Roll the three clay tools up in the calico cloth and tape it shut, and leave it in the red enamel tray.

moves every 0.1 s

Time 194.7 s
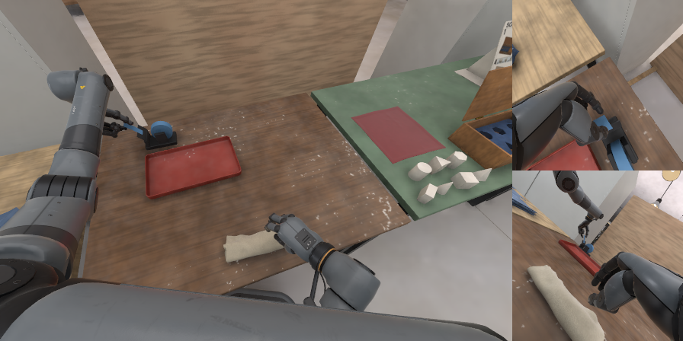C554 R515634296466585540445448565015t517531624i525563624m506562625r487540566e600593194 L381625394551576540576438521014t517475624i525433625m506456575r487460567e411583295 E506554

hold
Lt500494500i500506500
hold
Lt500494500i500507500
Lt500495500i500507500
Lt500495500i500507500
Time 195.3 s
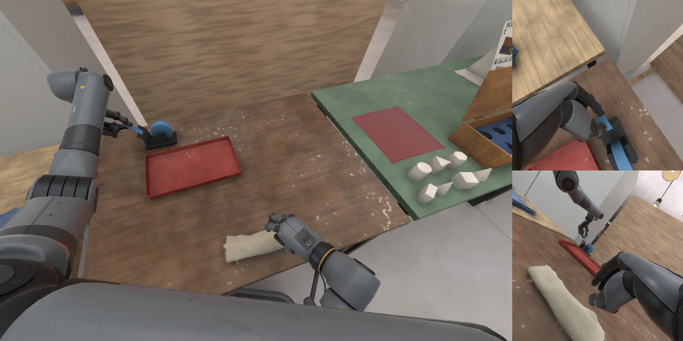C554 R515634296466585540445448565015t517531624i525563624m506562625r487540566e600593194 L381625394551576540576438521002t517468624i525441626m506456575r487460567e411583295 E506554

Lt500495500i500507500
Lt500495499i500507499
Lt500495500
Lt500495500
Li500505499
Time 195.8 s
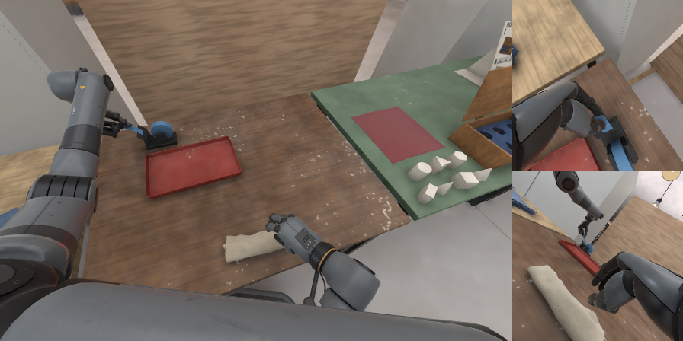C554 R515634296466585540445448565015t517531624i525563624m506562625r487540566e600593194 L381625394551576540576438521000t517461624i524448625m506456575r487460567e411583295 E506554

Lt500494500
Lt500493499
Li500503499
Lt501490497i499509497m500500499r500500499
Lt502485495i499516494m500500497r500500497
L502498501499500503500t502480492i498520491
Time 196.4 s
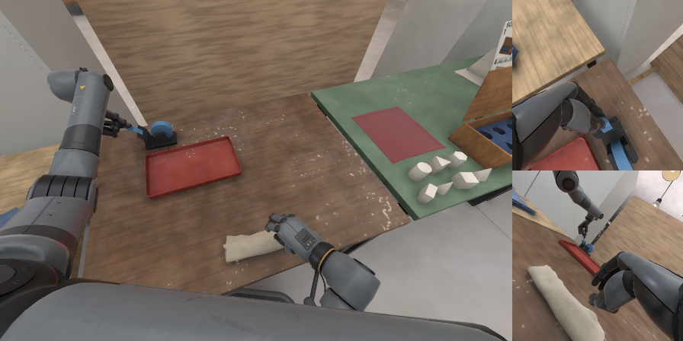C554 R515634296466585540445448565015t517531624i525563624m506562625r487540566e600593194 L381625394550577540576439521000t517460625i524448625m506456573r487460565e411583295 E506554

L506496501498500509500m500500497r500500497
L510494502496500515500m500500497r500500497
L511494502495500517500m500500497r500500497
L512495503495500517500m500500497r500500497
L513497503496500518500m500500497r500500497
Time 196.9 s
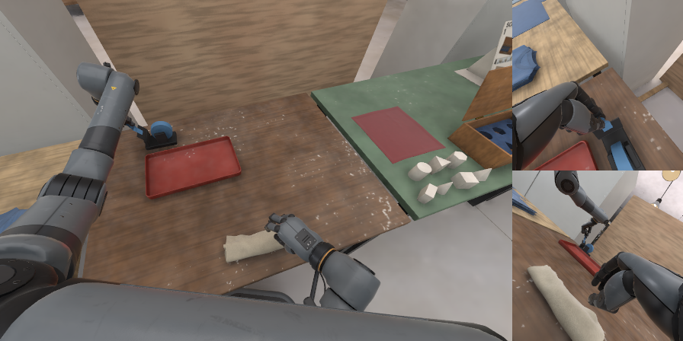C554 R515634296466585540445448565015t517531624i525563624m506562625r487540566e600593194 L385623395526590534590465525000t516459624i524449625m506456569r487460560e413585296 E506554

L513497504496500518500m500500497
L513499504495500518500m500500497r500499497
L513499504495500517500m500500497
L512500504496500516500
L511499503496500515500m500499498r500499499
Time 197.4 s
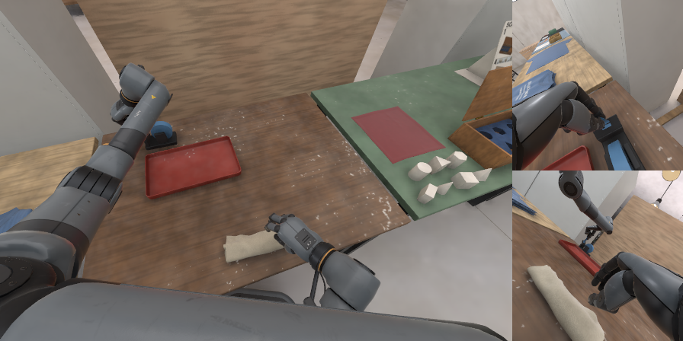C554 R515634296466585540445448565015t517531624i525563624m506562625r487540566e600593194 L391622397495596526596498526000t515459624i524449625m506456564r487459557e419585300 E506554

L510498503497499513500
L509497502497500511500r500499499
L508496502497500509500
L507494501498500507500r500499500
L506491501499500505500
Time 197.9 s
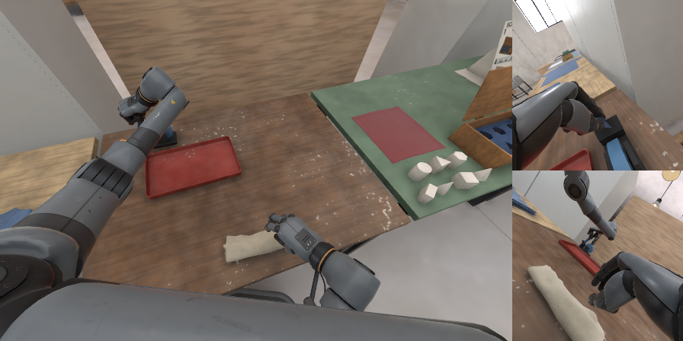C554 R515634296466585540445448565015t517531624i525563624m506562625r487540566e600593193 L395620397478595521595516526000t515459624i524449625m506455564r486457556e425583303 E506554

L504488501
L503485500
L504480497e493496499
L505476494
L504480493
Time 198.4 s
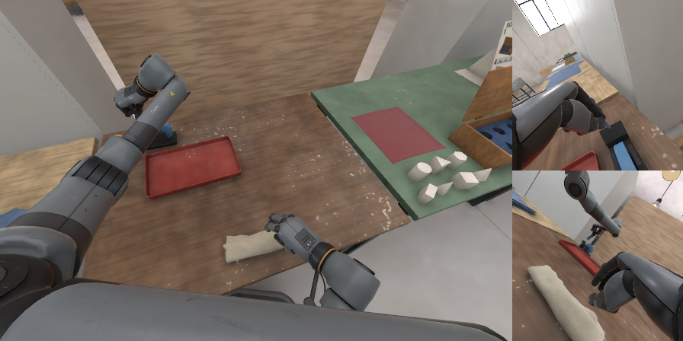C554 R515634296466585540445448565015t517531624i525563624m506562625r487540566e600593193 L397611396477595521595517526000t515459624i524449625m506455564r486457557e423582303 E506554

L502491496
hold
hold
hold
hold
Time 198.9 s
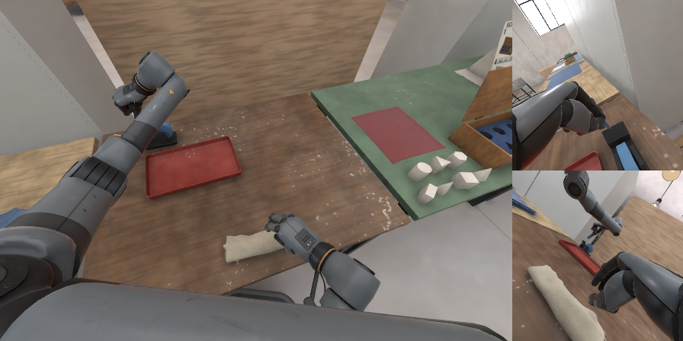C554 R515634296466585540445448565015t517531624i525563624m506562625r487540566e600593193 L398609395477595521595517526000t515459624i524449625m506455564r486457557e422582303 E506554

hold
Rt514506500i501511502m500505502r500500501
Rt538522491i504540498m500528505r500499516
Rt549540477i506561487m500558499r499526547
Rt537552462i507563475m500572485r494576547
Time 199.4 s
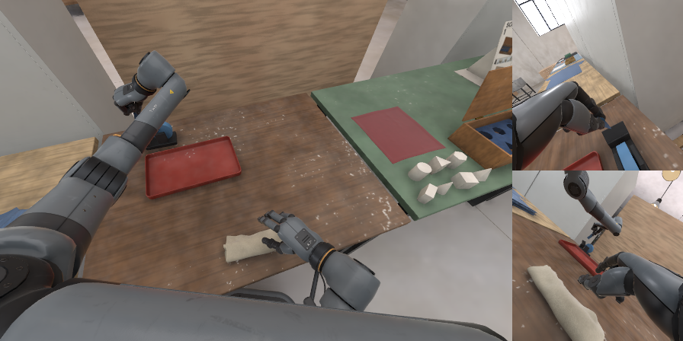C554 R515634296466585540445448565032t561557612i529609620m506602629r487547599e600593194 L398609396477595521595517526000t515459624i524449625m506455564r486457557e422582303 E506554

Rt506554457i505542476m500560476r492598519 L500499500
Ri502521484r493579489
Rt492516488i501505496r496536481
Rt495501501i499489510m500500499
Rt497486510i495460525m500458518r502483510
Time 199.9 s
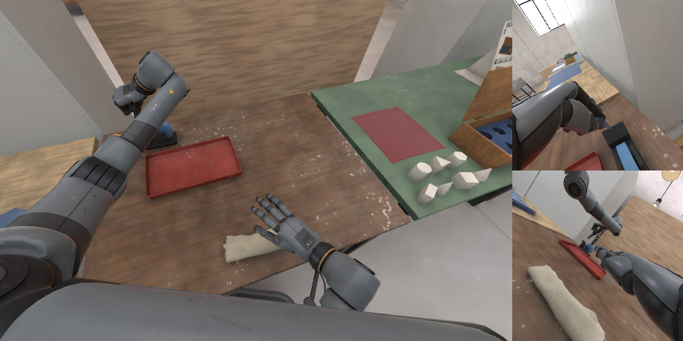C554 R515634296466585540445448565024t561599578i532633606m506646608r479639602e600593194 L398608396477595521595517526000t515459624i524449625m506455564r486457557e422582303 E506554

Rt488472512i493429525m500412504r507431513
Rt476460508i492420512m500404469r508405481
Rt467456497i495444500m500437455r506423456
Rt475469495i497471495m500478466r502465452
Rt485484495
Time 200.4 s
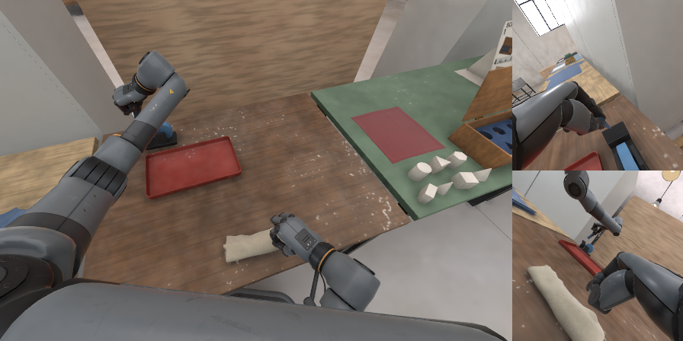C554 R515634296466585540445448565000t534550587i523541621m506544580r487540572e600593194 L398608396477595521595517526000t515459624i524449625m506455564r486457557e422582303 E506554

Rt490493493i500501501m500499494
Rt490496495m500500495r500500497
Rt490498496i500504502 Le491494500
Rt490498496 Le484487500
Le482484500
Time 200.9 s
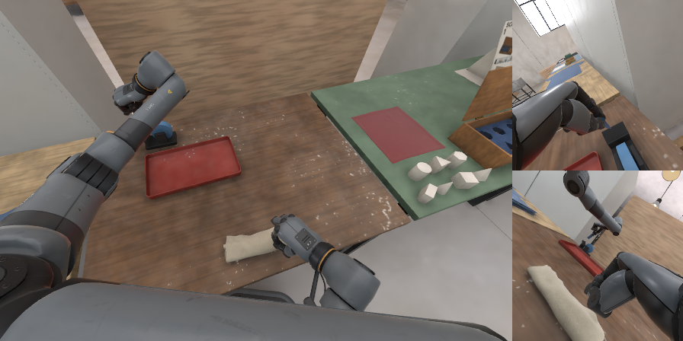C554 R515634296466585540445448565000t534546586i523538620m506544575r487540567e600594194 L398609396477595521595518526000t515459624i524449625m506455564r486457557e419579303 E506554

Rt490498497 Le483482501
Rt490499496 Le484481501
Rt490498497 Le486479502
Rt490499496 Le487478502
Rt490498497 Le489477502
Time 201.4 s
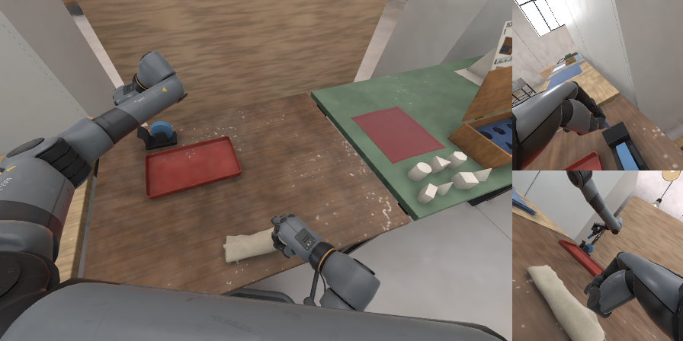C554 R515634296466585540445448565000t534545586i523538620m506544575r487540567e600593194 L398609396477595521595518526000t515459624i524449625m506455564r486457557e410568304 E506554

Rt490499496 Le491477503
Rt490498497 Le493476503
Rt490499496 Le495476503
Rt490498497 L501499500e497475504
Rt490499496 Le498476504
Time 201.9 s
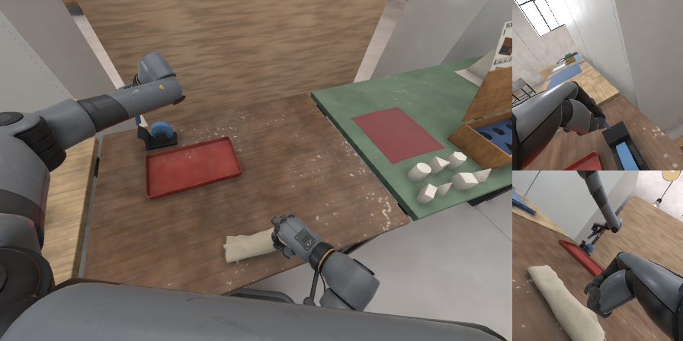C554 R515634296466585540445448565000t535545586i523538620m506544575r487540567e600593194 L398609396477595521595517526000t515459624i524449625m506455564r486457557e407556305 E506554

Rt490498497 Le500476504
Rt490499496 Le502475504
Rt490498497 Le504476506
Rt490499496e500502500 L502499497e503479503
Rt490498497 L509497490e497485498
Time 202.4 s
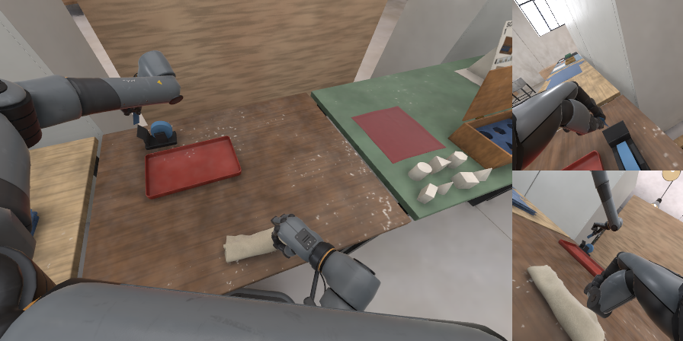C554 R515634296466585540445448565000t535545586i523538620m506544575r487540567e600594193 L398608394477595521595517526000t514458624i524449625m506455564r486457557e408543307 E506554

Rt490499496 L516496483e492490494
Rt490498497 L519497480497502497500e490492492
Rt490499496 L520498479495504495500e489492491
Rt490498497 L522497479494505493500
Rt490499496 L523497479493506492500
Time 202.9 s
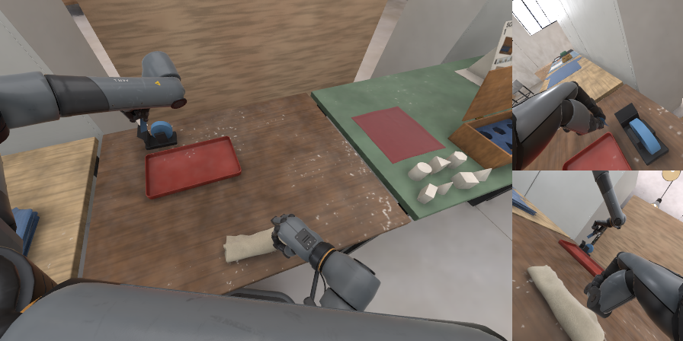C554 R515634296466585540445448565000t535545586i523537620m506544575r487540567e600593193 L410607383486598516598511519000t514458624i524449625m506455564r486457557e402538303 E506554

Rt490498497 L523498478492506492500
Rt490499496 L524499477492506492500
Rt490498497 L525499478492506491500
Rt490499496 L526500478492507491500t505483494
Rt490498497 L527502478492507490500
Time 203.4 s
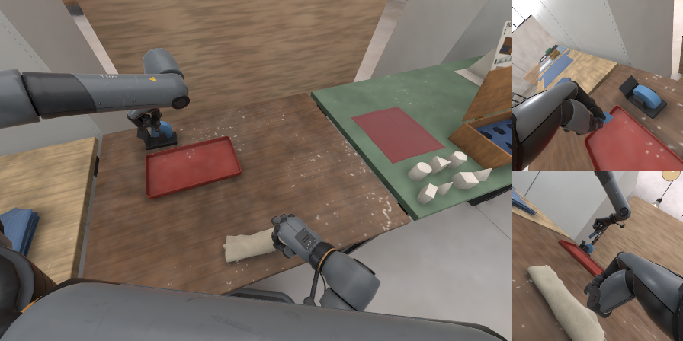C554 R515634296466585540445448565000t535545586i523537620m506544575r487540567e600593194 L424607370502600503600497506000t513457623i524450625m506455564r486457557e398535298 E506554

Rt490499496 L528503477491507490500e497494496
Rt490498497 L530502477491507490500
Rt490499496 L531501477491507490500
Rt490498497 L530501477491507490500
Rt490499496 L530502476491507490500
